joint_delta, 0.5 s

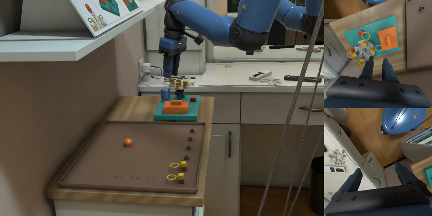R joints 35 -6 118 0 -112 -35, 334 -391 156, 0 0 -100, 0 100 0, 94. L joints -28 15 90 -3 -97 21, 505 -1 143, 15 -2 -99, 12 99 0, 27. Torso joints 845. Base. Camera -92 1110 481, 47 -81 -34, -87 -48 -5

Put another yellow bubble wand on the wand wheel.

L615346665512461477500 B500500500
